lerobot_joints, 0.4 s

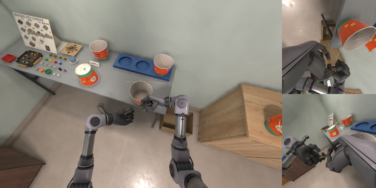R joints 13 -6 108 63 -98 14, 438 -9 1005, -51 74 -45, 83 56 -1, 0, tips 15 41 108, 21 49 109, 5 44 65, -12 42 57, -28 40 52. L joints -3 8 107 -114 78 -58, 434 38 1007, 41 -90 17, 7 21 98, 4, tips 16 -33 109, 22 -60 110, 5 -43 74, -11 -40 66, -27 -38 59. Torso joints 502. Base. Head 0 62. Camera 224 0 1596, 47 0 -88, 0 -100 0
{"right_j1.pos": 12.6, "right_j2.pos": -6.0, "right_j3.pos": 108.5, "right_j4.pos": 63.1, "right_j5.pos": -97.8, "right_j6.pos": 14.0, "right_grip.pos": 0, "right_thumb_x.pos": 15.2, "right_thumb_y.pos": 40.8, "right_thumb_z.pos": 108.4, "right_index_x.pos": 21.0, "right_index_y.pos": 49.2, "right_index_z.pos": 109.3, "right_middle_x.pos": 5.0, "right_middle_y.pos": 44.0, "right_middle_z.pos": 64.8, "right_ring_x.pos": -11.7, "right_ring_y.pos": 42.0, "right_ring_z.pos": 57.5, "right_little_x.pos": -27.6, "right_little_y.pos": 39.7, "right_little_z.pos": 52.0, "left_j1.pos": -2.6, "left_j2.pos": 7.7, "left_j3.pos": 106.7, "left_j4.pos": -114.0, "left_j5.pos": 78.5, "left_j6.pos": -58.2, "left_grip.pos": 4, "left_thumb_x.pos": 15.9, "left_thumb_y.pos": -33.0, "left_thumb_z.pos": 108.8, "left_index_x.pos": 22.1, "left_index_y.pos": -60.0, "left_index_z.pos": 109.7, "left_middle_x.pos": 5.0, "left_middle_y.pos": -43.4, "left_middle_z.pos": 74.3, "left_ring_x.pos": -11.3, "left_ring_y.pos": -40.0, "left_ring_z.pos": 66.2, "left_little_x.pos": -27.1, "left_little_y.pos": -37.9, "left_little_z.pos": 59.3, "t1.pos": 502.0, "forward.pos": 0.0, "left.pos": 0.0, "turn_left.pos": 0.0, "pan.pos": 0.1, "tilt.pos": 62.1}

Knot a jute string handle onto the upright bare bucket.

{"right_j1.pos": 15.1, "right_j2.pos": -4.9, "right_j3.pos": 106.0, "right_j4.pos": 65.0, "right_j5.pos": -100.6, "right_j6.pos": 11.6, "right_grip.pos": 0, "right_thumb_x.pos": 16.7, "right_thumb_y.pos": 45.4, "right_thumb_z.pos": 106.7, "right_index_x.pos": 21.1, "right_index_y.pos": 44.7, "right_index_z.pos": 106.8, "right_middle_x.pos": 5.0, "right_middle_y.pos": 44.0, "right_middle_z.pos": 65.2, "right_ring_x.pos": -11.4, "right_ring_y.pos": 41.2, "right_ring_z.pos": 58.1, "right_little_x.pos": -27.4, "right_little_y.pos": 39.5, "right_little_z.pos": 52.1, "left_j1.pos": -0.9, "left_j2.pos": 7.0, "left_j3.pos": 104.4, "left_j4.pos": -121.7, "left_j5.pos": 73.4, "left_j6.pos": -97.2, "left_grip.pos": 4, "left_thumb_x.pos": 15.8, "left_thumb_y.pos": -33.1, "left_thumb_z.pos": 108.8, "left_index_x.pos": 22.1, "left_index_y.pos": -60.0, "left_index_z.pos": 109.7, "left_middle_x.pos": 5.0, "left_middle_y.pos": -43.2, "left_middle_z.pos": 73.9, "left_ring_x.pos": -11.6, "left_ring_y.pos": -40.3, "left_ring_z.pos": 65.7, "left_little_x.pos": -27.5, "left_little_y.pos": -38.5, "left_little_z.pos": 58.9, "t1.pos": 502.0, "forward.pos": 0.0, "left.pos": 0.0, "turn_left.pos": 0.0, "pan.pos": 0.1, "tilt.pos": 62.1}
